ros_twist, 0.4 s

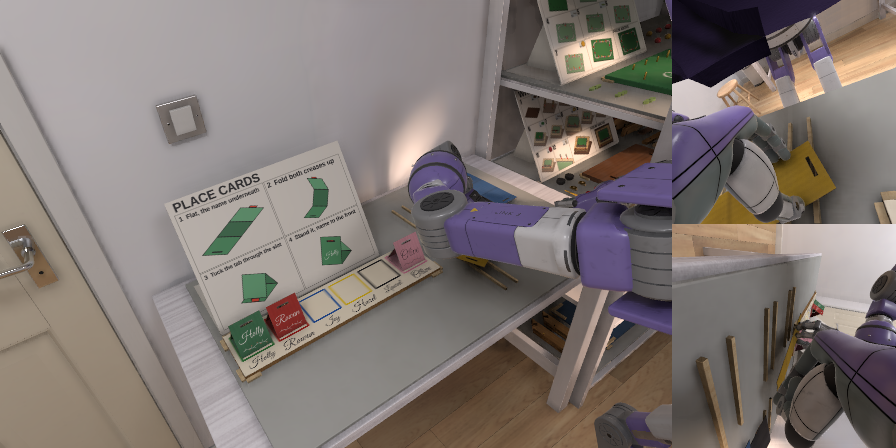R 421 -189 871, 87 7 -49, -10 99 -4, 0, tips 22 44 81, 18 47 124, 6 44 74, -10 40 66. L 462 36 851, -3 4 -100, 93 36 -1, 48, tips 15 -16 124, 21 -76 126, 4 -83 125, -12 -75 121. Base. Camera -77 703 1531, 71 -40 -58, -54 -84 -9

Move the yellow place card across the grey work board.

right_twist: {linear: {x: 0.000, y: 0.000, z: 0.000}, angular: {x: 0.00, y: 0.00, z: 0.00}}
right_gripper: {position: 0.000}
right_thumb: {thumb_x: 0.000, thumb_y: 0.000, thumb_z: 0.000}
right_index: {index_x: 0.000, index_y: 0.000, index_z: 0.000}
right_middle: {middle_x: 0.000, middle_y: 0.000, middle_z: 0.000}
right_ring: {ring_x: 0.000, ring_y: 0.000, ring_z: 0.000}
left_twist: {linear: {x: -0.049, y: 0.007, z: 0.004}, angular: {x: 0.02, y: 0.03, z: -0.55}}
left_gripper: {position: 0.033}
left_thumb: {thumb_x: 0.000, thumb_y: 0.000, thumb_z: 0.000}
left_index: {index_x: 0.000, index_y: 0.000, index_z: 0.000}
left_middle: {middle_x: 0.000, middle_y: 0.000, middle_z: 0.000}
left_ring: {ring_x: 0.000, ring_y: 0.000, ring_z: 0.000}
cmd_vel: {linear: {x: 0.000, y: 0.000}, angular: {z: 0.000}}
